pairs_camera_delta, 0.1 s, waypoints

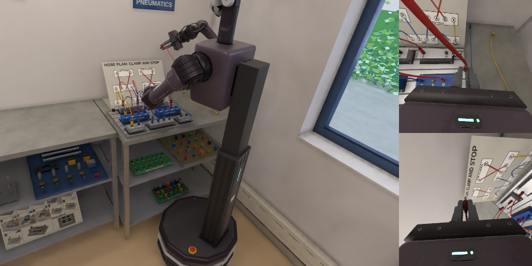R -233 -551 1611, -88 28 39, 35 93 11, 11. L -109 -285 1608, -39 25 89, 88 -20 44, 12. Base. Camera 1612, 14 -85 -51

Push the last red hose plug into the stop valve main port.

R: position x=-54 y=+80 z=+42 rotation rx=-22.5 ry=+9.3 rz=+0.7 grip=-11 | L: position x=-7 y=+38 z=-17 rotation rx=-1.5 ry=-9.9 rz=-2.2 grip=-12 | base forward=+0 left=+0 turn_left=+0.0
